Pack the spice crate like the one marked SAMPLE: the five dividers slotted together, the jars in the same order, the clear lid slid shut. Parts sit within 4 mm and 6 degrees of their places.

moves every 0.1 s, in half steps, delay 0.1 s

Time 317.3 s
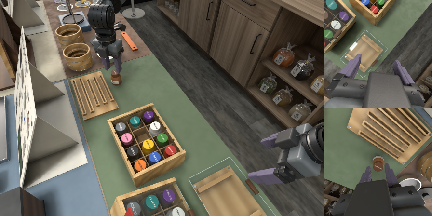C550 R451634407502600501406502533040e503547471 L560615299465591522553500585094e631535336

hold
R500500500
hold
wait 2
R500504503500492500504
R501506506502486501500
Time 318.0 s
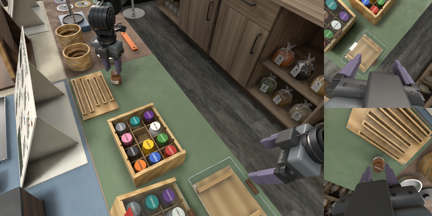C550 R451634406502600501405502532040e503547472 L560615299465591522553500585094e631535336

R499510504502490501500
R499512502500496500500
R501518498
R501524498
R499522502
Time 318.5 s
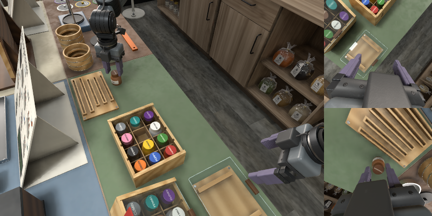C550 R451639407501600501403501526044e497547474 L560615299465591522553500585094e631535336

R502514501
R502506501
hold
hold
hold
R500500500500500500496
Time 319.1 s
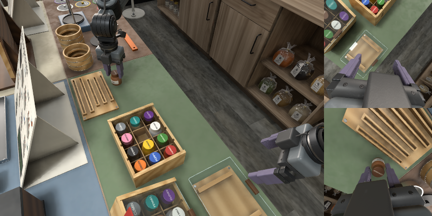C550 R451641407501600501403501526044e495547475 L560615299465591522553500585094e631535336

hold
hold
hold
R500500500500500500496
hold
R500500500500500500496
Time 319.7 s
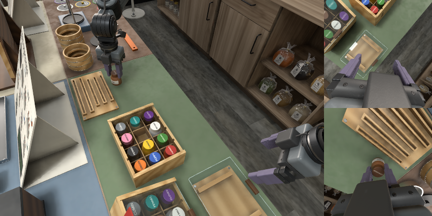C550 R451641407501600501403501526036e495547475 L560615299465591522553500585094e631535336

hold
R500500500500500500496
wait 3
Re477500510
Re451496520
R498500499e437494522
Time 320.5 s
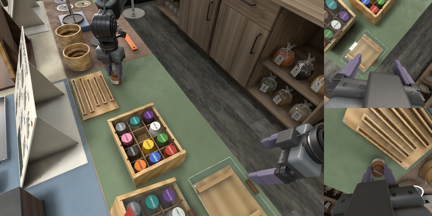C550 R451641407501600501403501526033e490547477 L560615299465591522553500585094e631535336

Re431492520
Re429490516
Re425488512
Re420486509
Re418484505
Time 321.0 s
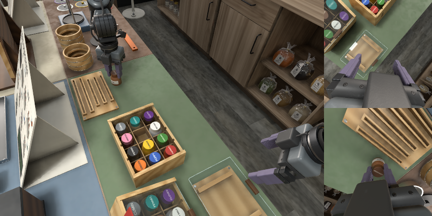C550 R451641407501600501403501526033e469544481 L560615299465591522553500585094e631535336

Re417482499
Re416480493
Re416478488
Re415476482
Re417476476
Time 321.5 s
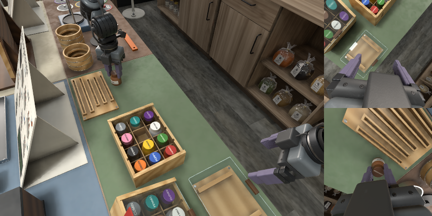C550 R451641407501600501403501526033e451539480 L560615299465591522553500585094e631535336

Re422474470
Re427474466
Re433474463
Re436474458
Re442476457
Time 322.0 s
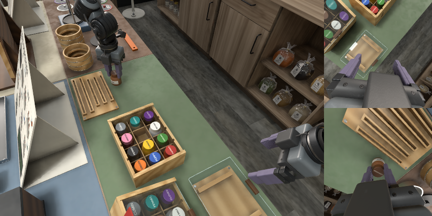C550 R451641407501600501403501526033e430533471 L560615299465591522553500585094e631535336

Re448478457
R502500501e456478458
R502492501500498500500
R500482500500496500500
R500476500500490500500
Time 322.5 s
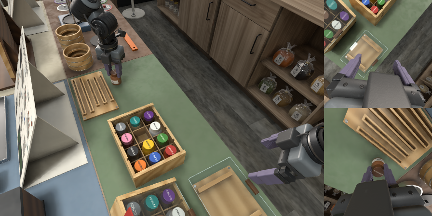C550 R451639407501600501403501525033e417526461 L560615299465591522553500585094e631535336

R498470499500482500500
R498464499500472500500
R498460499500466500500
R500458500500464500500
R500458500500462500500
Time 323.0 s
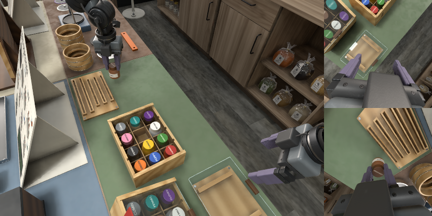C550 R451630406501600501400501502033e413521460 L560615299465591522553500585094e631535336

R501462496500462500500
R506466489500464500500
R510470480500464500500
R514474473500464500500
R514482465500464500500
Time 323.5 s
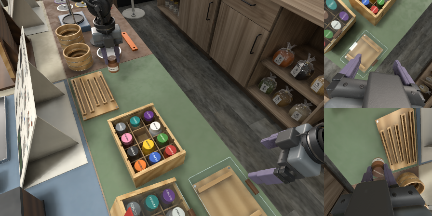C550 R453620402500600501407501464033e409517456 L560615299465591522553500585094e631535336

R517488462500462500500
R517494462502464501500
R518498464502464501500
R519502462500464500500e508532458
R518502461500464500500
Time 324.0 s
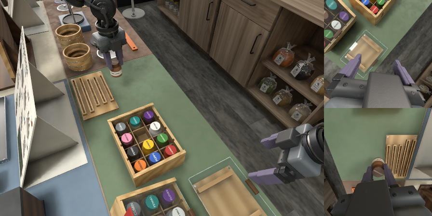C550 R458618392500600502423501436033e412526450 L560615299465591522553500585094e631535336

R517500462500462500500
R518500464500464500500
R517500465500464500500
R515500464500464500500e503512447
R518500464500464500500e495500435
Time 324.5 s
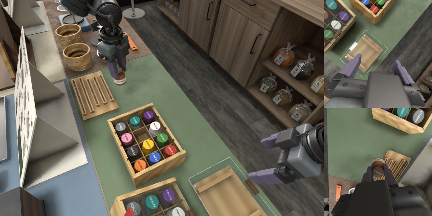C550 R464618380499600501453501412033e414534435 L560615299465591522553500585094e631535336

R518500461500464500500e494496432
R518500461500464500500e496494434
R515500461500462500500e498492435
R517498462500462500500e500490434
R518498461500464500500e504492440
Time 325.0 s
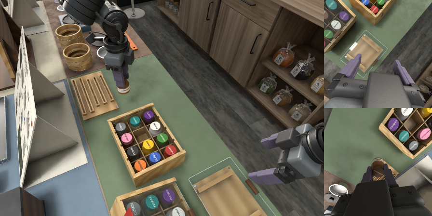C550 R469618370499600501487500401033e413532417 L560615299465591522553500585094e631535336

R518500461500464500500e505490441
R517500462500464500500e509490443
R517498462500464500500e509488443
R518500464500464500500
R519500462500464500500e516496454
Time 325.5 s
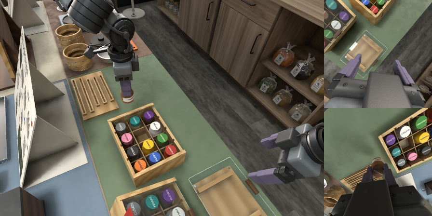C550 R474618360498600500519501402033e415530404 L560615299465591522553500585094e631535336

R518498461500464500500
R516498459500462500500e515486451
R518500461500462500500
R518498461500464500500e519488456
R517498462500464500500
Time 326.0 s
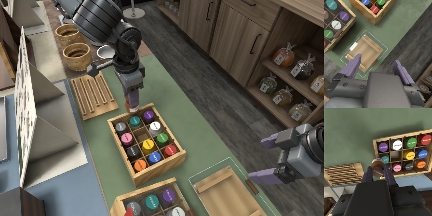C550 R480618350498600500552501415033e420528392 L560615299465591522553500585094e631535336

R515500461500464500500
R517502462500464500500
R517500465500464500500
R515498471500464500500
R512498474500464500500
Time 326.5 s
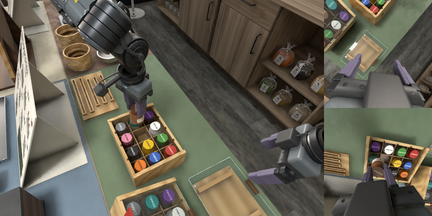C550 R485618340498600500578501438033e425526382 L560615299465591522553500585094e631535336

R511500476500464500500
R512500479500468500500
R509500482500474500500
R505504486498480499500
R502506494498486499500
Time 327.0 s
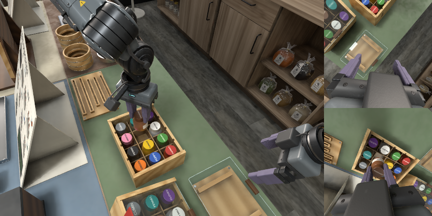C550 R488619335498600499593501464033e430524376 L560615299465591522553500585094e631535336

R500504500
hold
hold
hold
R500500500
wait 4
R500500497502498501500
R498502493
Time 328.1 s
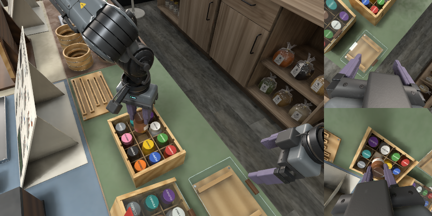C550 R488619335499600499595501468033e430524375 L560615299465591522553500585094e631535336

R499506494
R498508499
R500510500
R500508500
R500508500
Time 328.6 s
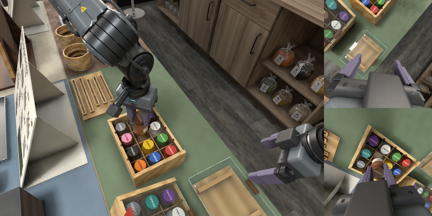C550 R487621334498600499595501468033e431525375 L560615299465591522553500585094e631535336

R500510500
R500510500
R500510500
R499510502
R499510502
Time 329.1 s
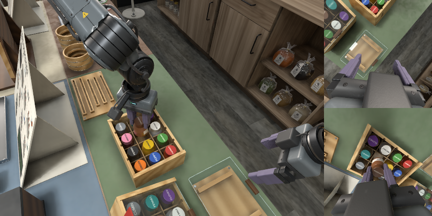C550 R487624334498600499595501468033e432526375 L560615299465591522553500585094e631535336

R500510500
R501510498
R501512498
R500512500
R500510500
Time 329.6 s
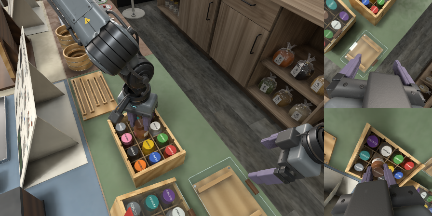C550 R487627334498600499595501468033e433527375 L560615299465591522553500585094e631535336

R500510500
R500508500
R500508500
R500508500
R502508501
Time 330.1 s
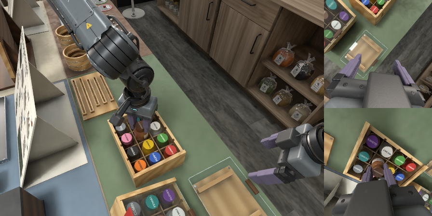C550 R487630334498600499595501468033e434528375 L560615299465591522553500585094e631535336

R502506501
R500508500
R498508499
R499510502
R500510500
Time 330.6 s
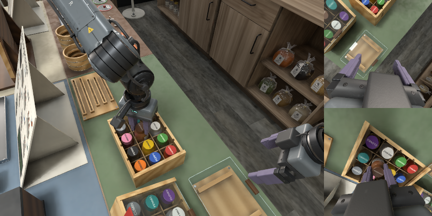C550 R487632334498600499595501469033e435529375 L560615299465591522553500585094e631535336

R498510499
R498510499
R500510500
R500510500
R500508500
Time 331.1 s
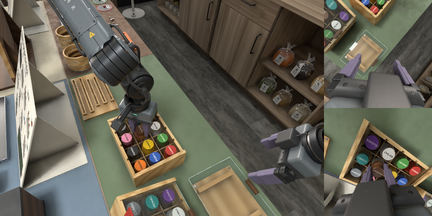C550 R487635334498600499595501469033e436530376 L560615299465591522553500585094e631535336

R500508500
R502510501
R500510503
R499510502
R498508499
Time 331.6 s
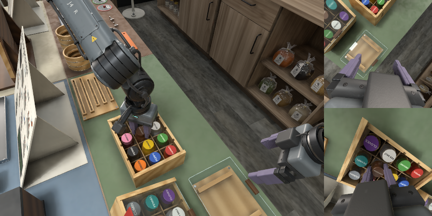C550 R487638334498600499595501468033e437531376 L560615299465591522553500585094e631535336

R501506498
R500504500
R500504500
R498504499
R500500500
